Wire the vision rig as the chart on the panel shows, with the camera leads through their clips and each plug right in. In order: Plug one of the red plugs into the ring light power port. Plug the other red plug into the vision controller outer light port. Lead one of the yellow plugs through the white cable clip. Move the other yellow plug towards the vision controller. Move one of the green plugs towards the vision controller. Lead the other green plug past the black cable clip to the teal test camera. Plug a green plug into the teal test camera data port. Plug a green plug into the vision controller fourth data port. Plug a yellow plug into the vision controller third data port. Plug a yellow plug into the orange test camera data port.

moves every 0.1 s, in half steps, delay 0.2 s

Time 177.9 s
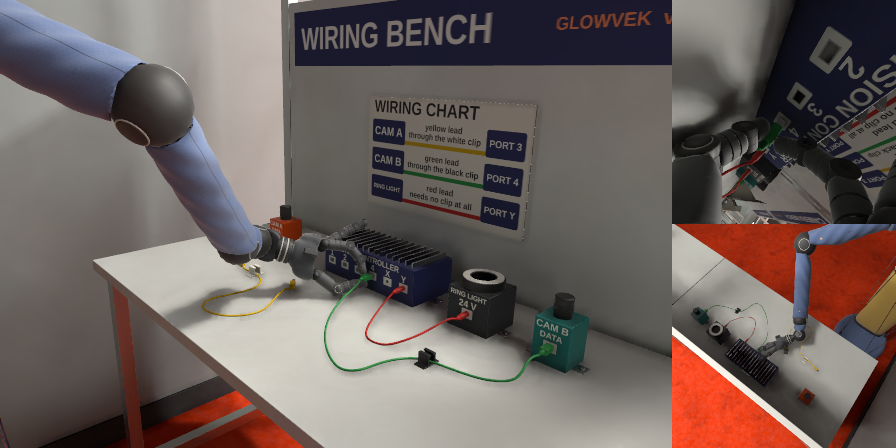C517 R515620552594532510520420557067t500474677i515627655m485501668e430515452

hold
hold
hold
hold
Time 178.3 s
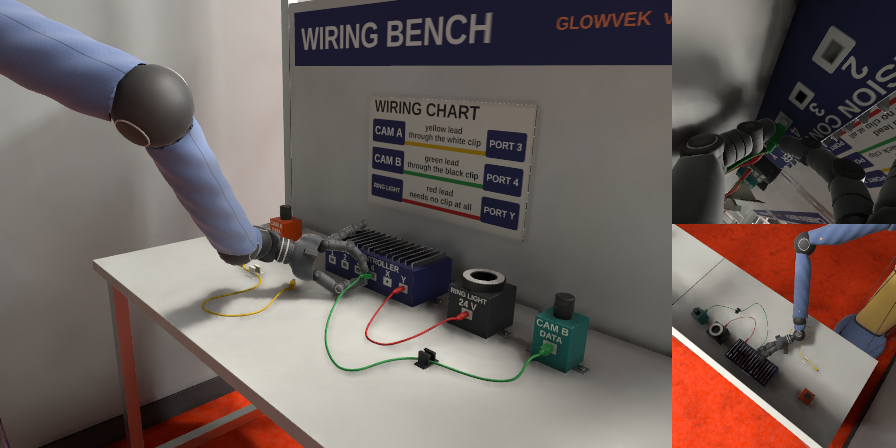C517 R515621552594532510520421557064t500479676i515627655m485505670e430515452

R500496508
R503496512
hold
hold
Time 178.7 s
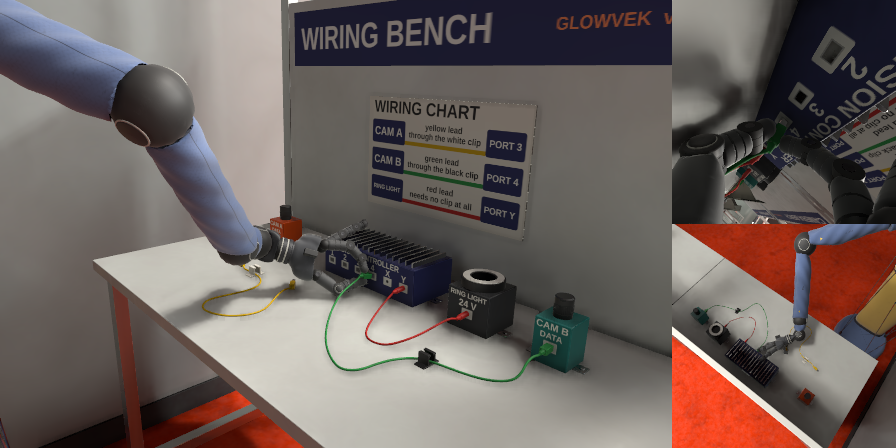C517 R515621552594532510521421557064t500479676i515627655m485505670e430515452

hold
hold
R503498512
R504498513
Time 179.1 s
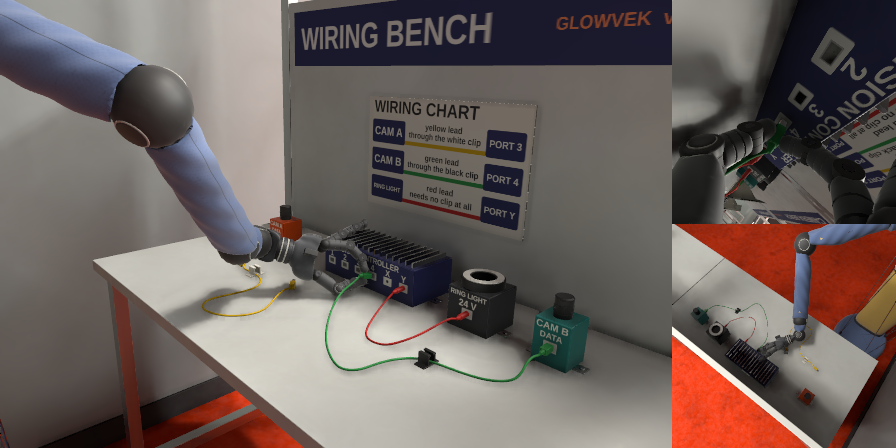C517 R515621552594532510521421557064t500479676i515627655m485505670e430516453

hold
hold
hold
hold
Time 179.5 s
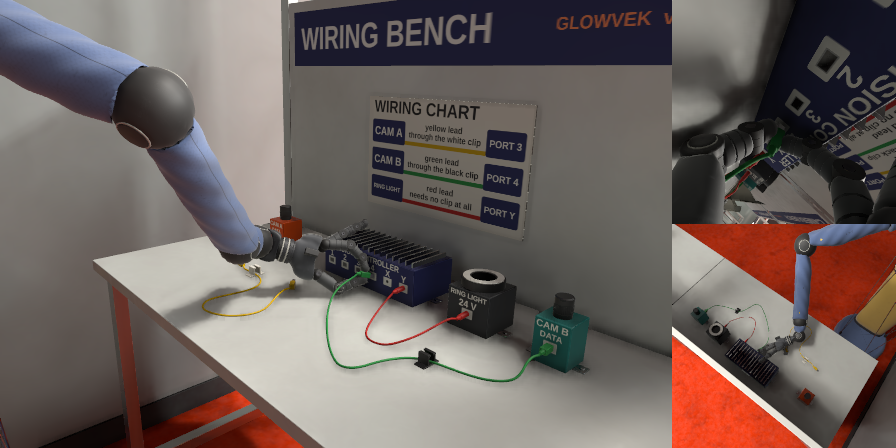C517 R515621554594532510521421557063t500481675i515627655m485506671e430516454

hold
R504496501
R507496502
hold
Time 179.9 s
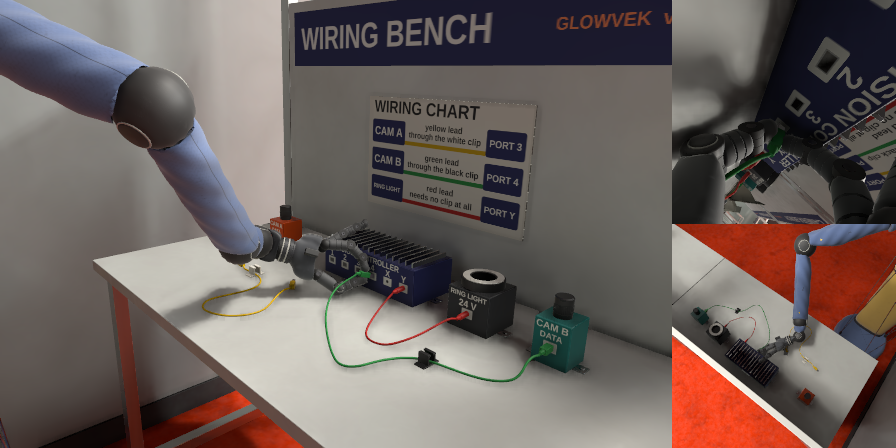C517 R515621554594532510521421557063t500481675i515627655m485507671e430516453

hold
R508498498
hold
R509500495
hold
R510500497
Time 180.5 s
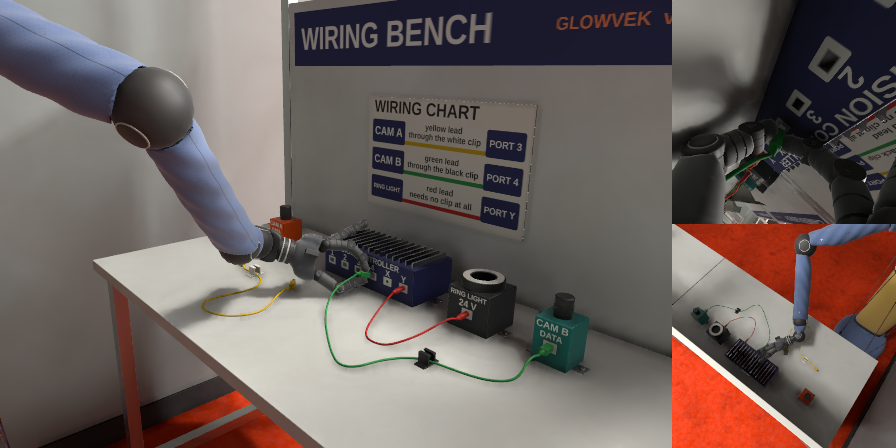C517 R515621554594532510521421557063t500482675i515627655m485507671e430516453

hold
hold
R507500496
R505498494
Re500498500
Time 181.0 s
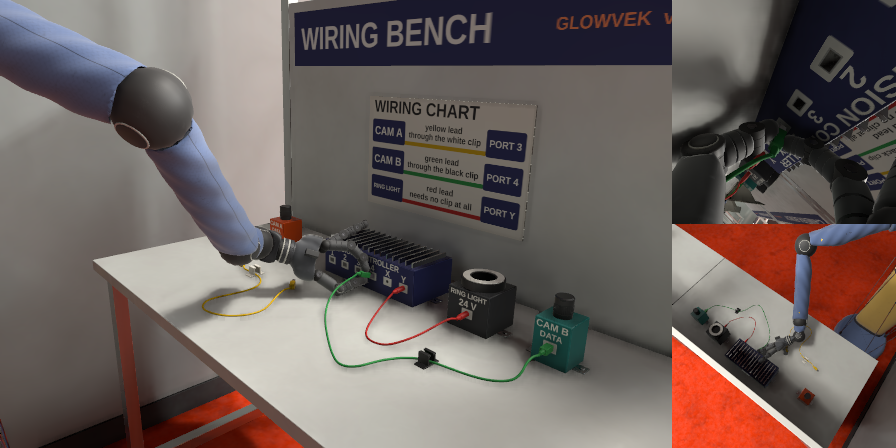C517 R515622554594532510520421557063t500483674i515627655m485508671e430517453

R503496497
hold
hold
hold
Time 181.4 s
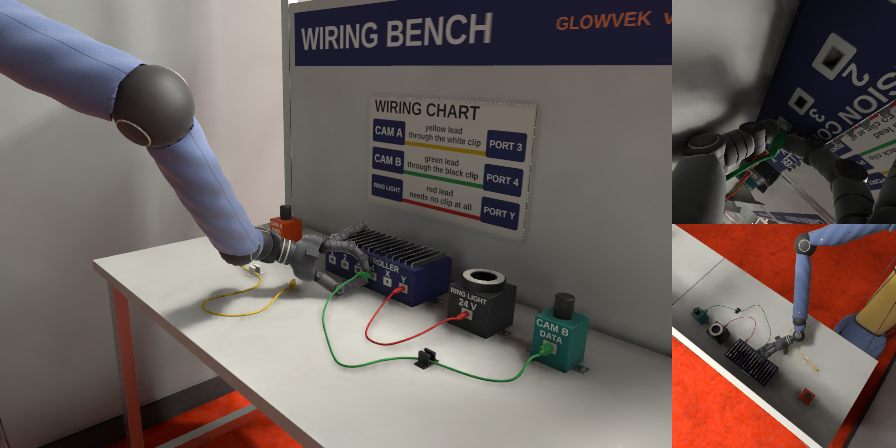C517 R515622553594532511520421557062t500483674i515627655m485509671e430515453

hold
R502496499
R502494499499500502500
R502494499497500505500
hold
R502494499499500502500
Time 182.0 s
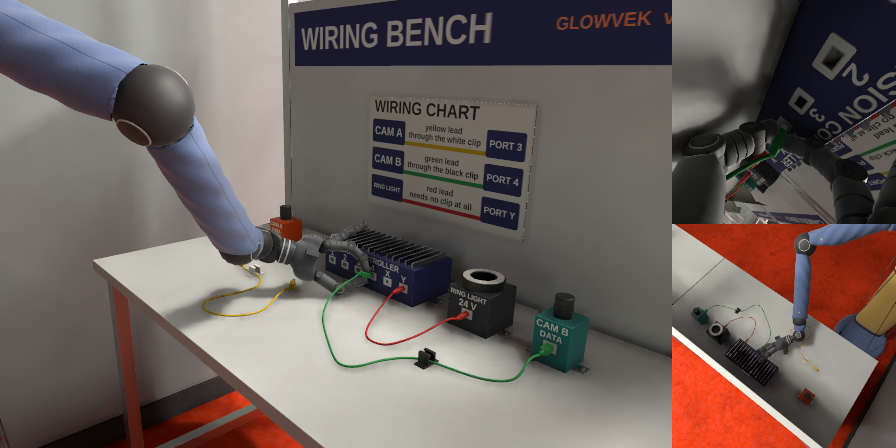C517 R515622553594533510521421558062t500483674i515627655m485508671e430515452

R502494499
hold
hold
R502498499498500501500
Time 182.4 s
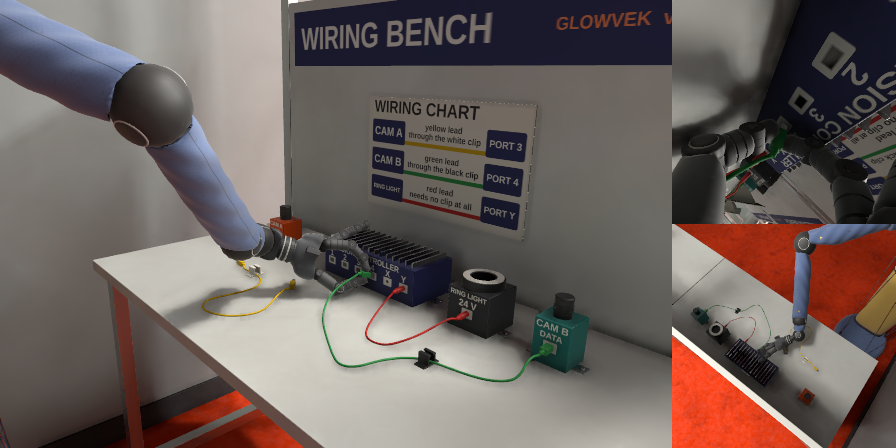C517 R515621553593535510522422559062t500483674i515627655m485508672e430515451

R502500499497500503500
R504502499495502506500
R504504499495502506500
R504504499497500505500
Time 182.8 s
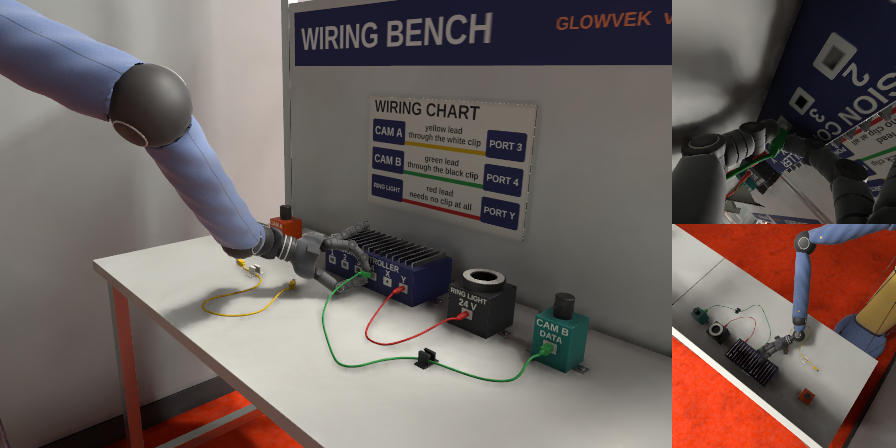C517 R515622553593536509524424560062t500483674i515627655m485509672e430515451

hold
hold
R502506499
R502508499
hold
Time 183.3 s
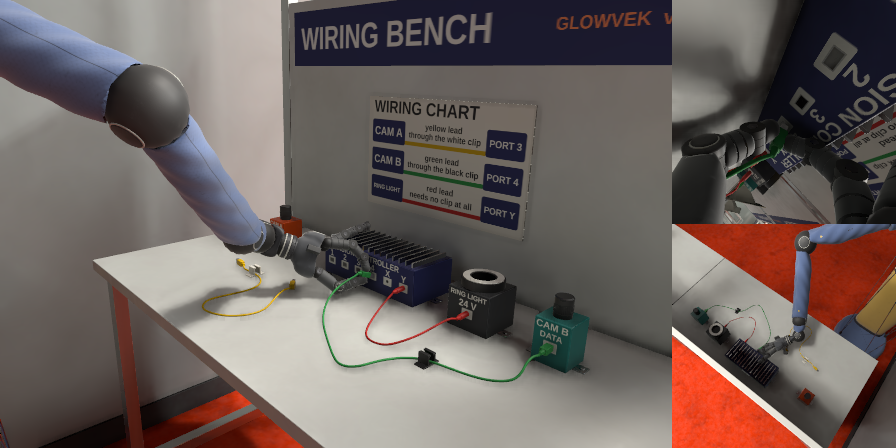C517 R515622553592537509525425561062t500484674i515627655m485509672e430516450

hold
hold
R498504494
R491500490
R480496481510498507500
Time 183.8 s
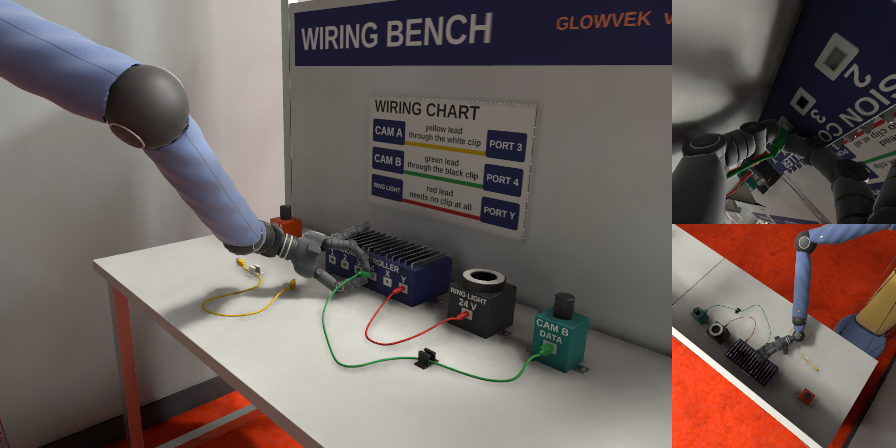C517 R515622553592537508525425561062t500484674i515627655m485510672e430516450

R472490475524496512500
R466486470541494519500e482490411
R465486473556494527500e477484398
R465492473564494535500e471478394
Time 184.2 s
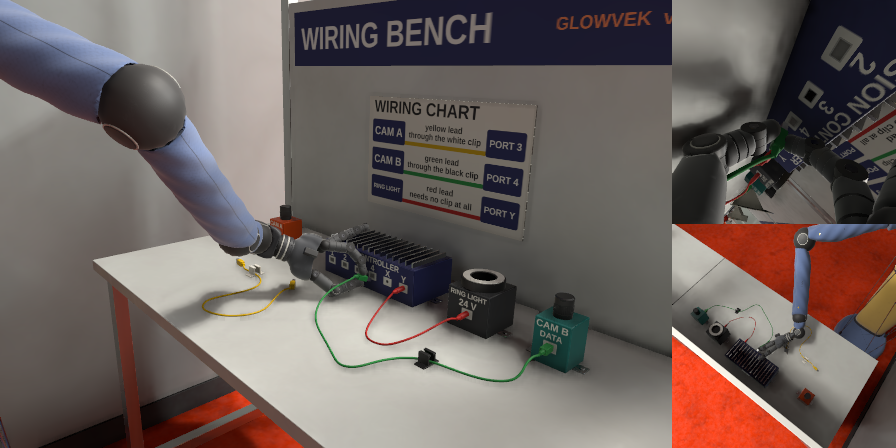C517 R512622549590542515529420552061t500485674i515627655m485509672e428514437

R465496473571492542500e470474398
R464500469571494550500e470468405
R463500465566494556500e470468413
R458500464564496561500e474466426
